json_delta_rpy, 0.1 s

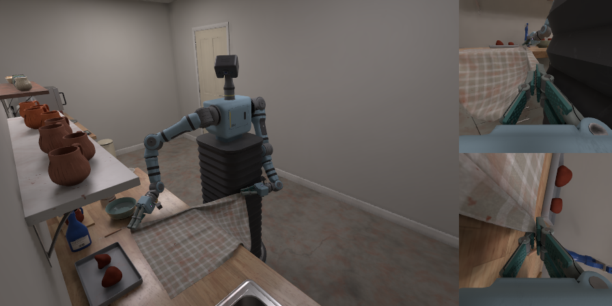R 96 -697 937, 47 -80 -38, 19 -33 93, 2. L 211 -86 897, -33 -94 5, -95 33 0, 2. Camera 1102 -954 1678, -70 60 -39, 67 74 -4

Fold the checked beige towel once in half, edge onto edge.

{"right": {"position": {"x": 0.1, "y": -0.2, "z": -1.2}, "grip": 0.00}, "left": {"grip": 0.00}}
